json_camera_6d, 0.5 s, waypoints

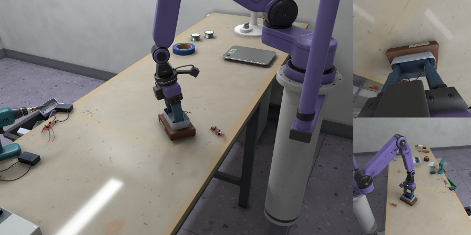R -4 -11 1095, 19 80 57, -35 -48 80, 58. Camera 634, -2 -85 -53
{"arm": {"position": [-0.004, -0.011, 1.095], "rotation": [-0.918, 0.352, -0.185, -0.348, -0.484, 0.803], "gripper": 0.058}}

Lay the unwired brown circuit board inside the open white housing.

{"arm": {"position": [-0.005, -0.015, 1.088], "rotation": [-0.919, 0.351, -0.179, -0.301, -0.334, 0.893], "gripper": 0.058}}
